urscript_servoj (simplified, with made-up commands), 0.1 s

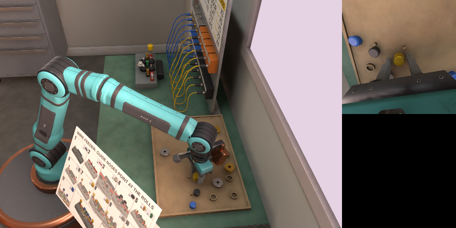R joints 48 18 85 0 76 -48, 580 -578 39, 0 0 -100, 0 100 0, 42. Base. Camera 192 -1101 1018, 32 63 -71, 90 -44 2
servoj([0.8380, 0.3194, 1.4866, -0.0030, 1.3318, -0.8371])
rq_move(158)
set_base([0.000, 0.000, 0.0000])

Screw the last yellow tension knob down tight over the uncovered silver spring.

servoj([0.8379, 0.3209, 1.4957, -0.0030, 1.3205, -0.8372])
